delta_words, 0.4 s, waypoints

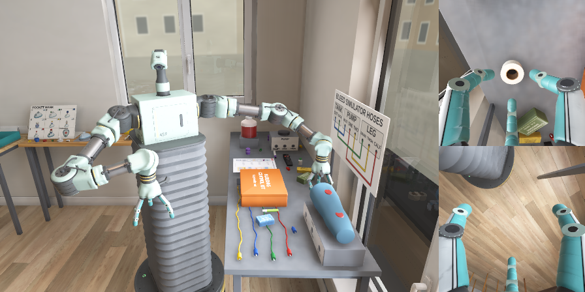R -293 669 1017, 0 100 0, 32 0 -95, 142, tips 0 -82 147, 71 41 146, -71 41 147. L 496 761 1360, -1 100 0, -97 -1 -23, 69, tips 0 43 147, 37 -21 147, -37 -21 147. Base. Camera 828, -1 35 93, 100 3 0

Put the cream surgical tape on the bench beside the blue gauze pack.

R right 0t500500500i500499501m499500500 L left 1 down 41 near 1 tipaway 0 open 1t500500501i500500500m500500500 B500500500
